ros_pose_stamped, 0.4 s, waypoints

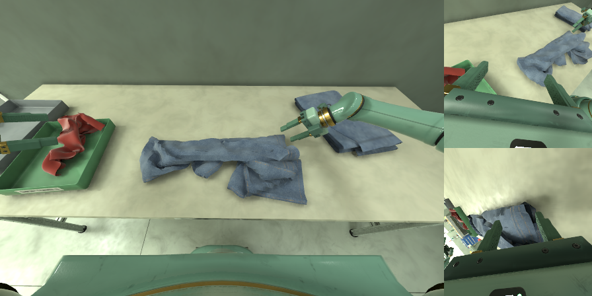R 554 -273 865, 12 65 -75, -14 -73 -66, 66. L 427 470 1032, 60 -62 -51, -72 -70 0, 110. Base. Head 0 54. Camera 155 0 1323, 58 0 -81, 0 -100 0
right_pose: {position: {x: 0.5540, y: -0.2727, z: 0.8654}, orientation: {x: -0.930, y: 0.088, z: -0.029, w: 0.354}}
right_gripper: {position: 0.0657}
left_pose: {position: {x: 0.4267, y: 0.4702, z: 1.0322}, orientation: {x: 0.799, y: -0.338, z: 0.458, w: 0.194}}
left_gripper: {position: 0.1100}
base: {forward: 0.0000, left: 0.0000, turn_left: 0.000}
head: {pan: 0.000, tilt: 0.949}

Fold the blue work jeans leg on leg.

right_pose: {position: {x: 0.5575, y: -0.2492, z: 0.8389}, orientation: {x: -0.931, y: 0.088, z: -0.030, w: 0.354}}
left_pose: {position: {x: 0.4266, y: 0.4702, z: 1.0323}, orientation: {x: 0.799, y: -0.338, z: 0.458, w: 0.194}}
base: {forward: 0.0000, left: 0.0002, turn_left: 0.000}
